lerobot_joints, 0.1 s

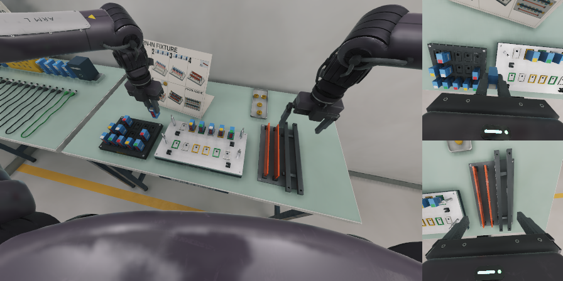R joints 136 48 -136 109 -72 24 152, 464 -274 201, 0 0 -100, -17 -99 0, 110. L joints 119 40 -124 89 -76 22 126, 535 261 174, -1 0 -100, -16 -99 0, 19. Torso joints 757. Base. Camera 127 5 604, 54 4 -84, 7 -100 0
{"right_j1.pos": 136.4, "right_j2.pos": 48.4, "right_j3.pos": -135.9, "right_j4.pos": 109.3, "right_j5.pos": -72.3, "right_j6.pos": 24.4, "right_j7.pos": 152.3, "right_grip.pos": 100, "left_j1.pos": 119.0, "left_j2.pos": 40.1, "left_j3.pos": -124.5, "left_j4.pos": 89.5, "left_j5.pos": -75.6, "left_j6.pos": 21.9, "left_j7.pos": 126.1, "left_grip.pos": 17, "t1.pos": 756.9, "forward.pos": 0.0, "left.pos": 0.0, "turn_left.pos": 0.0}

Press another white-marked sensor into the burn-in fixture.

{"right_j1.pos": 136.4, "right_j2.pos": 48.4, "right_j3.pos": -135.9, "right_j4.pos": 109.3, "right_j5.pos": -72.3, "right_j6.pos": 24.3, "right_j7.pos": 152.4, "right_grip.pos": 100, "left_j1.pos": 117.0, "left_j2.pos": 33.3, "left_j3.pos": -122.8, "left_j4.pos": 86.2, "left_j5.pos": -74.4, "left_j6.pos": 23.4, "left_j7.pos": 130.2, "left_grip.pos": 0, "t1.pos": 757.3, "forward.pos": 0.0, "left.pos": 0.0, "turn_left.pos": 0.0}
